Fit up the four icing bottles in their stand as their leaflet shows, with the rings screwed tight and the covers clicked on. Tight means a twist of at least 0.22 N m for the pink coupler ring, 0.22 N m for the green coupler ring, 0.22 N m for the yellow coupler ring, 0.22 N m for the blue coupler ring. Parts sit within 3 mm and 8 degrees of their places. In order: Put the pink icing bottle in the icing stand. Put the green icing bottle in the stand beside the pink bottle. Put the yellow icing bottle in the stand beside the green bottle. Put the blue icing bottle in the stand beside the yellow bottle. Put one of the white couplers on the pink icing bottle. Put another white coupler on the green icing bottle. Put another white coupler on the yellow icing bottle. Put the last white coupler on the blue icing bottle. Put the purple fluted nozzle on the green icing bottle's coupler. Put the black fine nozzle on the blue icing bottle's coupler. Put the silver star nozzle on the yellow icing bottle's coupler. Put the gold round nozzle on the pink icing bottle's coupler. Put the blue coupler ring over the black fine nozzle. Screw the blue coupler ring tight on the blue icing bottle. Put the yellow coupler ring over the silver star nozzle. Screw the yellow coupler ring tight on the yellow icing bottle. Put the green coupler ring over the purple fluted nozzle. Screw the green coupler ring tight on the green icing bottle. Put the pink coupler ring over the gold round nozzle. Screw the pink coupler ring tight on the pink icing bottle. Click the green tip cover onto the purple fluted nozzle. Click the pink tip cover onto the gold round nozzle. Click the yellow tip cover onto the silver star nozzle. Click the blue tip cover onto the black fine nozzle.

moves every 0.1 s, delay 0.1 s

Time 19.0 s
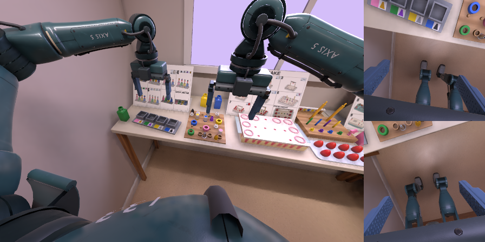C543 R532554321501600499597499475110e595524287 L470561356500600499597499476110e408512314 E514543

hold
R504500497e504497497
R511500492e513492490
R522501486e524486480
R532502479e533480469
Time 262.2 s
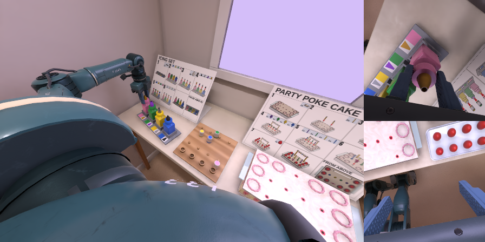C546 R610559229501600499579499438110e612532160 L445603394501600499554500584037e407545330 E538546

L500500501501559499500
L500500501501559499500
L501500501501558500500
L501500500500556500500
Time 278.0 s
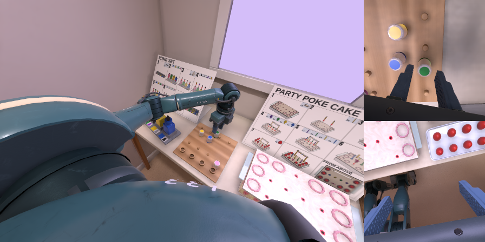C546 R610559229501600499579499438110e612532160 L542617350501600499579500561036e469569339 E538546

hold
L501508499
L501515499
L501517499500500499500
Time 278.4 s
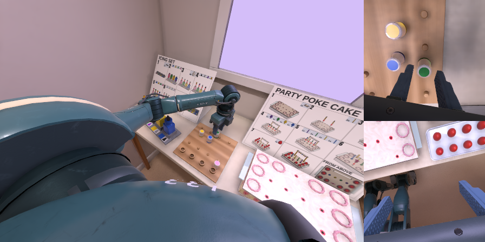C546 R610559229501600499579499438110e612532160 L543620350501600499579500561036e469571338 E538546

L500515500
L500510500
hold
L500501500
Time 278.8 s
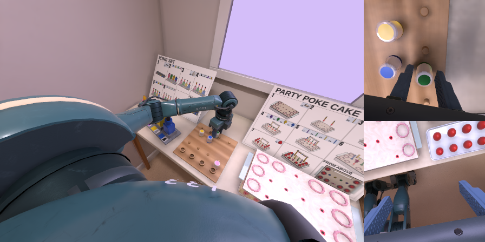C546 R610559229501600499579499438110e612532160 L543624350502600499579499561036e469572337 E538546

L500500500500500500481
hold
L500500500
hold
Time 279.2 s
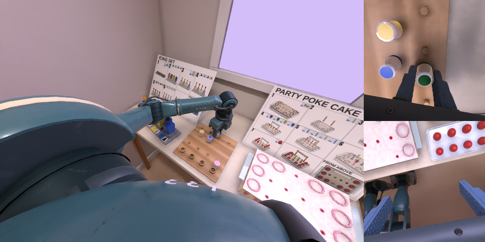C546 R610559229501600499579499438110e612532160 L543624350502600499579499561026e469572337 E538546

L500499500
L499491500
L497483501
L485478505e487495505
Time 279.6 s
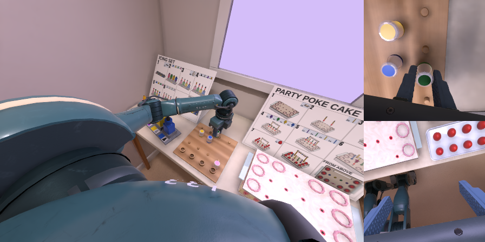C546 R610559229501600499579499438110e612532160 L542621350502600500579499561026e468571338 E538546

L470477510
L460479515
L456481516
L456483516
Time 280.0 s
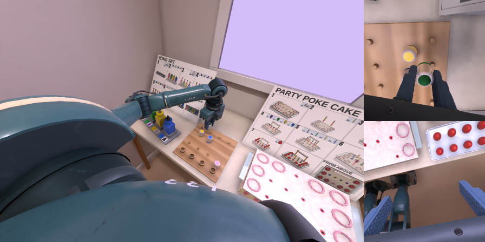C546 R610559229501600499579499438110e612532160 L526611355502600500579498561026e453567341 E538546

L457484515
L456483516
L456482516
L456482516
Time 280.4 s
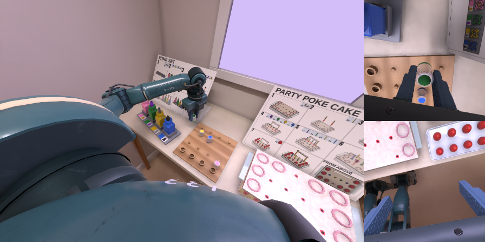C546 R610559229501600499579499438110e612532160 L507603362502600500579498561026e436561341 E538546

L456481515
L456481515
L457482515
L457483516
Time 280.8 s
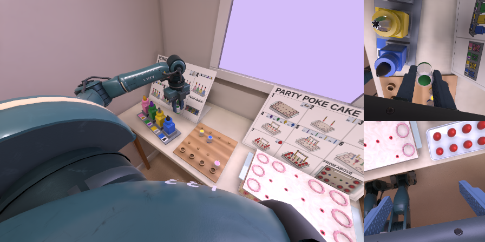C546 R610559229501600499579499438110e612532160 L487595369502600500579499561026e420553337 E538546

L456482516
L456481515
L456481515
L457484515
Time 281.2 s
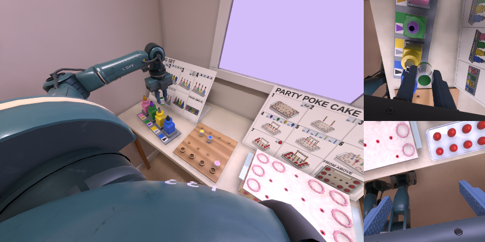C546 R610559229501600499579499438110e612532160 L468587376502600499579499561026e408544331 E538546

L462489514
L477501509
L491511505
L498514502
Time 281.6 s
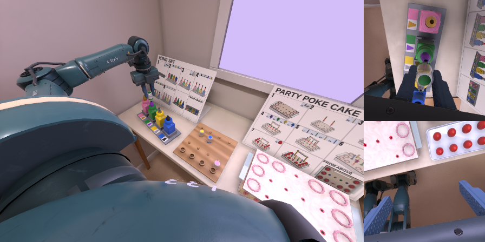C546 R610559229501600499579499438110e612532160 L457586380502600499579499561026e403540328 E538546

L500512499
L501507499
hold
hold
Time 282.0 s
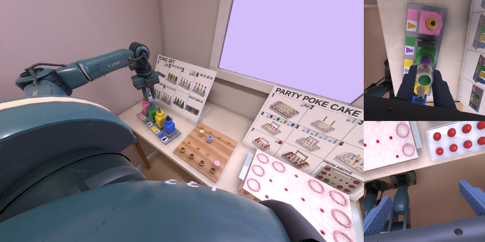C546 R610559229501600499579499438110e612532160 L457590380502600499579499561026e403541327 E538546

hold
L500501501
L500503502
L500505503
L500505503
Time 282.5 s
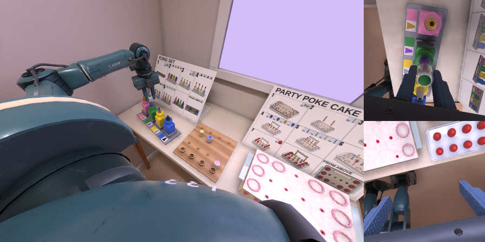C546 R610559229501600499579499438110e612532160 L457591381502600499579499561026e404541328 E538546

L500505501
L500505500
L500505500500502500500
L499505500500509500500
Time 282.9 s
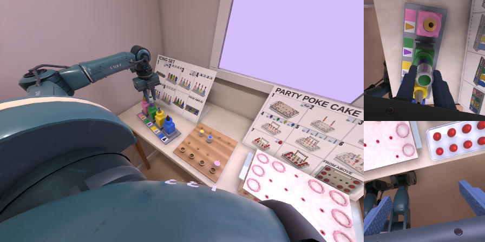C546 R610559229501600499579499438110e612532160 L457593381502600499580499560026e404542328 E538546

L500505500500516500500
L500504500500518500500
L500505500500518500500
L499505500500518500500
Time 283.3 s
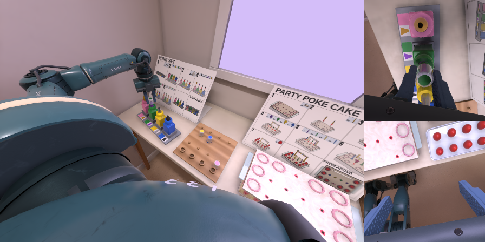C546 R610559229501600499579499438110e612532160 L457595381502600499593499537026e404542328 E538546

L499504500500515500500
L500504500500508500500
L500504500
L500504500
